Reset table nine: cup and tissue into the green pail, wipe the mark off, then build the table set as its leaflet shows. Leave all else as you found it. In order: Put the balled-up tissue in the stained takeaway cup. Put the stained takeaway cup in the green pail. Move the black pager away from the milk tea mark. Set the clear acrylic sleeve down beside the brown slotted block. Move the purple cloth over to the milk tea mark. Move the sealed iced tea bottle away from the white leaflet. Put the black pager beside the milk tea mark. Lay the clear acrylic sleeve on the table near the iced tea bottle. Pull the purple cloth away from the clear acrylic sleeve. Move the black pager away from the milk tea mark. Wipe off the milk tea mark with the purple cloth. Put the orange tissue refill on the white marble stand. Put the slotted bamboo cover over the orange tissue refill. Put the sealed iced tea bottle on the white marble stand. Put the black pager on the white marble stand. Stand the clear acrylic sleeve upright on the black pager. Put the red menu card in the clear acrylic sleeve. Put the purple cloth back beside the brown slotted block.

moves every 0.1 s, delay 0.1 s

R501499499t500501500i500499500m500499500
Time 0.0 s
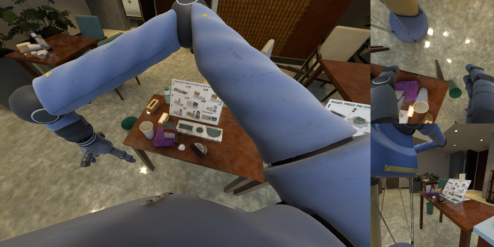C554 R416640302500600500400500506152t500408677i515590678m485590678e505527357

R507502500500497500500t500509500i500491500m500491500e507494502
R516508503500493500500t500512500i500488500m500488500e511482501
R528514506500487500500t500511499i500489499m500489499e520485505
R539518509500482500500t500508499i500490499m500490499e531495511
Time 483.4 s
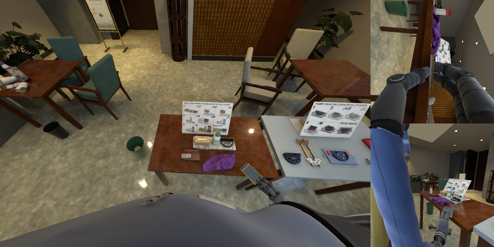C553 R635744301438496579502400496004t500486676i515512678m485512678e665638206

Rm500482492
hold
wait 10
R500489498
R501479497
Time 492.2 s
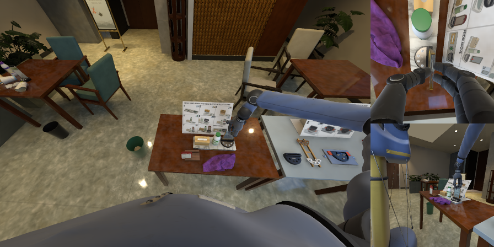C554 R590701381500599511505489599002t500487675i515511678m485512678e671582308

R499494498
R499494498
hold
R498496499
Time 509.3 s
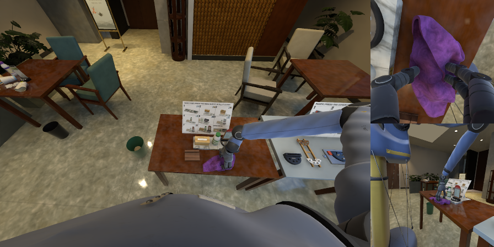C554 R573737336500600500519500402059t500458677i515540678m485540677e661587320

Rt500511500i500489500m500490501
Rt500514501
Rt500517498i500485497m500485497
Rt500518497i500484496m500485497
Rt500518496i500485496m500486497
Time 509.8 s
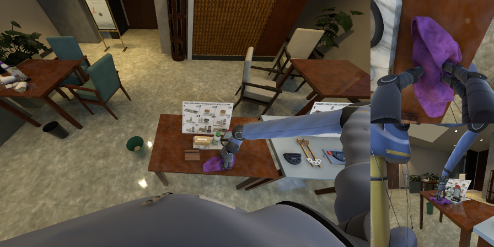C554 R573737336500600499519499402042t500468677i515532678m485534678e661587320

Rt500516497i500487497m500488498
Rt500516496i500488497m500488498
Rt500517495i500487497m500488498
Rt500518494m500488497
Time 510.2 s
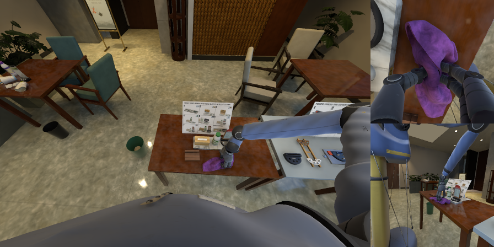C554 R573737336500600500519500402019t500481676i515523676m485524676e661587319

Rt500518494i500487496m500487497
Ri500486496
hold
Rm500486496
R499499499
R499490499
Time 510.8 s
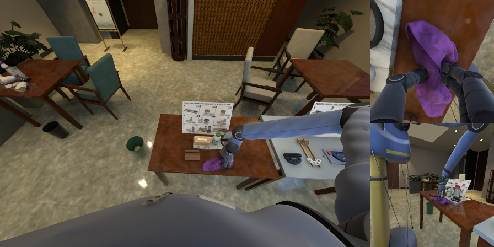C554 R573737336499600500518500402017t500484677i515523677m485523676e661587319

R499479498
R498469498m500486496
R496464498
R490462498i500485495e502479505
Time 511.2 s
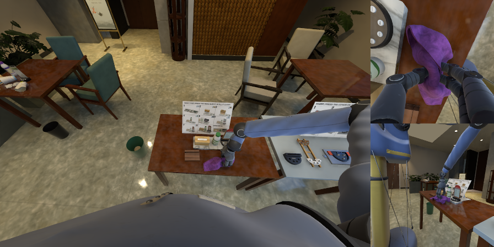C554 R573727335499600501518501402016t500484677i515523677m485521676e663583318

R484462497m500486495
R477464498
R474467498
R477474498
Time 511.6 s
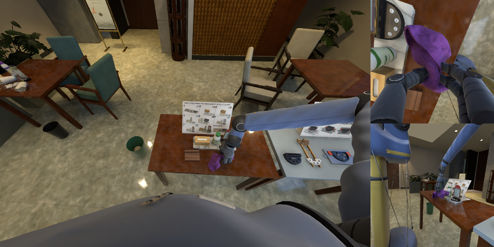C554 R565711335499600501518501402016t500483677i515522677m485521676e662575322

R484482498
R491491498
hold
hold
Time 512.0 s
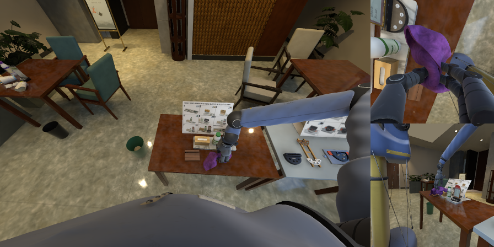C554 R560705334500600500518501402016t500483677i515522677m485521676e657573327

hold
hold
hold
hold
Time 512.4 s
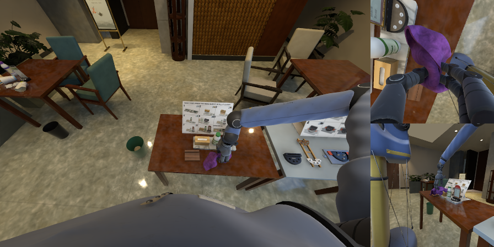C554 R560705334500600500518500402016t500483677i515522677m485521676e657573328

hold
hold
hold
hold
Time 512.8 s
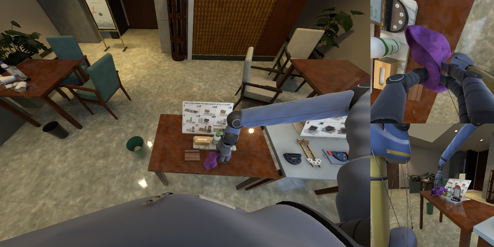C554 R560705334500600500518500402016t500483677i515522677m485521676e657573328

hold
hold
hold
hold
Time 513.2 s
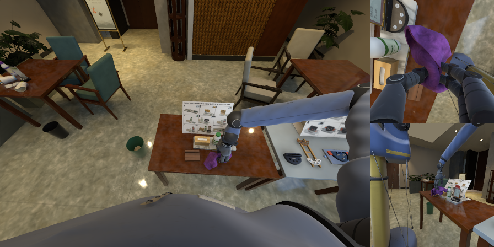C554 R560705334500600500518500402016t500483677i515522677m485521676e657573328

hold
hold
hold
hold
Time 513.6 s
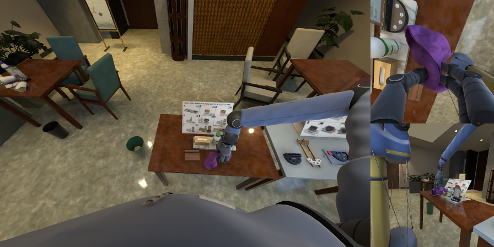C554 R560705334500600500518500402016t500483677i515522677m485521676e657573328

hold
hold
hold
hold
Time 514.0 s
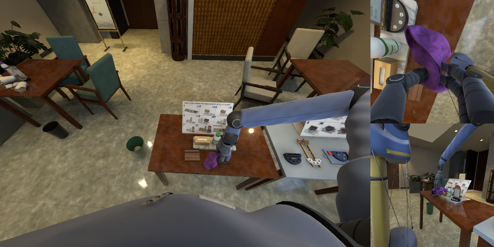C554 R560705334500600500518500402016t500483677i515522677m485521676e657573328

hold
hold
hold
R497497499
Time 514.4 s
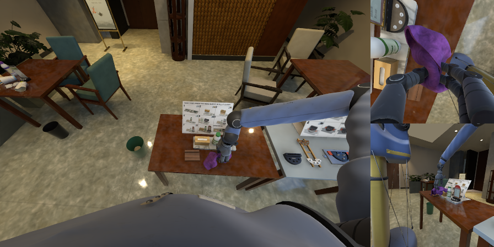C554 R560705334500600500518500402016t500483677i515522677m485521676e657573328

R489493500
R478488500e485495516
R465484501e474494526
R456483502e465497531
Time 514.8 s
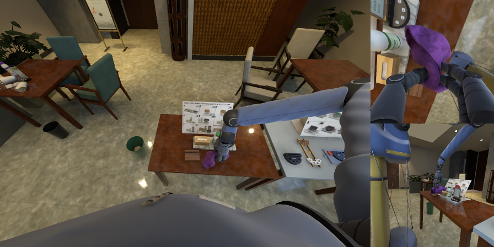C554 R553702334499600501518501402016t500483677i515522677m485521676e653571332

R451487504499502500500e459500532
R448493505499504500500e454504532
R448498506500505500500e452508529
R447501506500505500500e451509527
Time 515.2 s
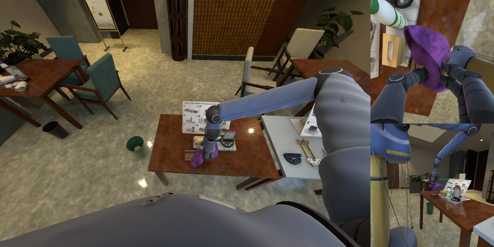C554 R533698336500600500514500401016t500483677i515522677m485521676e634571347

R448502506500506500500e451511523
R448502506501506500500e452511520
R451505507501506500500e455512516
R457511506500505500500e461515511
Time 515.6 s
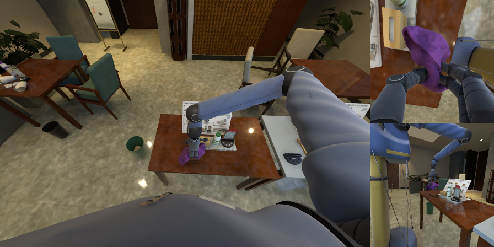C554 R510699339500600500506500400015t500483677i515522677m485521676e611576358

R471519505e475516505
R486526504501502501500m500486495
R498530503
R505531501
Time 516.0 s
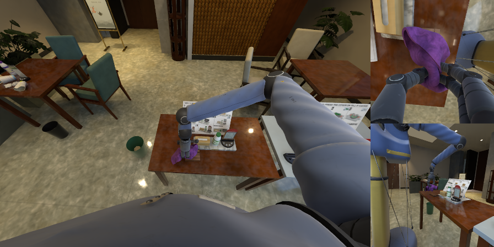C554 R501707342500600500502500400015t500483677i515522677m485521676e599583361

R507530501
R506528501
R505524501
R504520501
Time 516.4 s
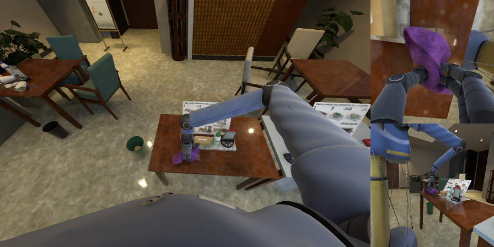C554 R503723343500600500501500400015t500483677i515522677m485521676e600592358

R503517500
R502514500e501506497
R501508499500500500500e500502499
Re501501499
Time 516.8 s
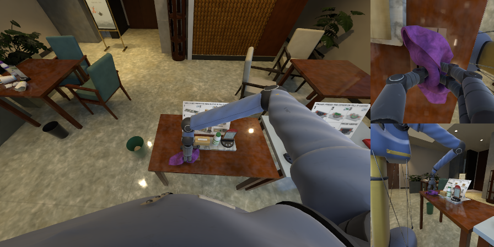C554 R504730343499600500501500400015t500484677i515522677m485521676e601597356

Rm500486495
hold
Rt500495499i500502501m500503502
R500499499t500480499i500511502m500513502
R500498499t500469498i500522501m500524501
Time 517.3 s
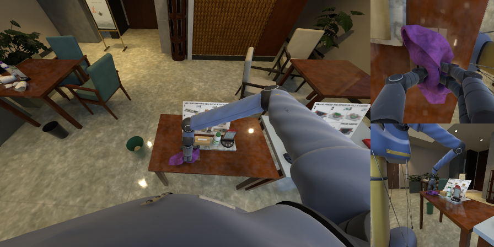C554 R504730343499600500502500400017t500482677i515522677m485521677e601596356

R499496500t500465497i500528500m500530500
R499494499t500477498i500520499m500520499
R499487499t500496501i500506500m500506500
R499479499t500507502i500497500m500497500
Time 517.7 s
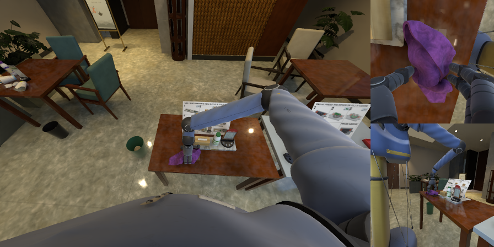C554 R504729343499600500501500400081t500446675i515549678m485549678e601596356

R499472499m500495500
R498469497
R498469492
R497469486t500501500
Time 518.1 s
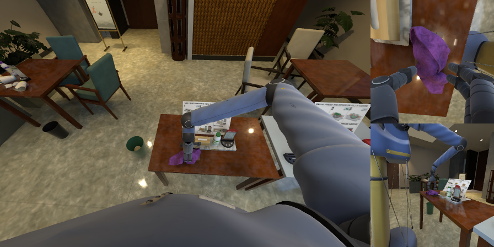C554 R504716342499600500501500400071t500452677i515546678m485546678e603589358

R496469476e496483506
R495469468e490481508
R494470465e480468513
R494471464e479468513
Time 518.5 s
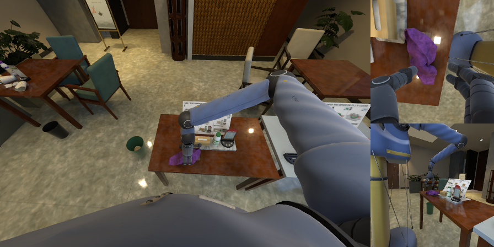C554 R503704333499600501501501400071t500453677i515546678m485546678e601581360

R495472465e482479508
R496474467e481477508
R497479475e478469509
R497486482e483477506
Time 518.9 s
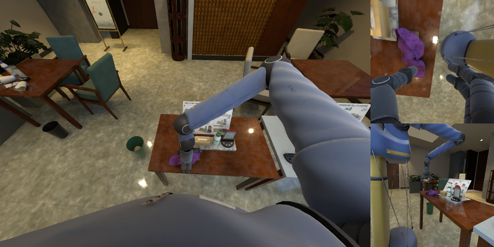C554 R502691317499600501501501400070t500453677i515546678m485546678e591569366

R497492491
R499497497
R500500499
hold
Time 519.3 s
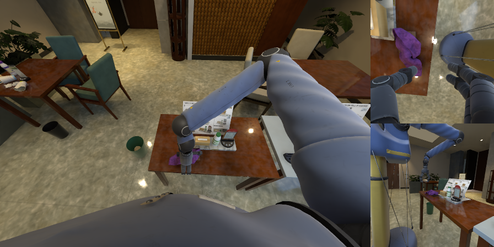C554 R502689314499600500502500400070t500453677i515546678m485546678e586563368

hold
hold
hold
hold
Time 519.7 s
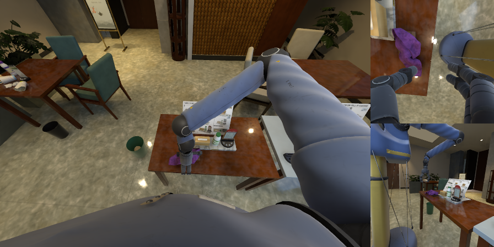C554 R502689314499600500502500400070t500453677i515546678m485546678e586563367

hold
hold
hold
hold
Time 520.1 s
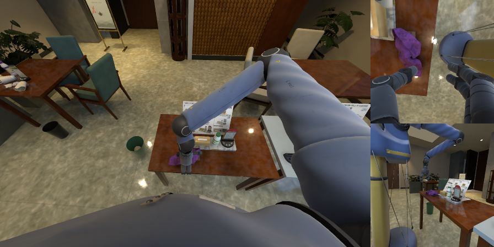C554 R502689314499600500502500400070t500453677i515546678m485546678e586563367

hold
hold
hold
hold
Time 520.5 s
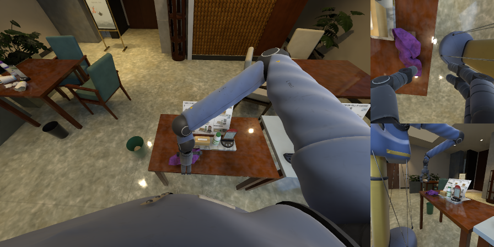C554 R502689314499600500502500400070t500453677i515546678m485546678e586563367

done
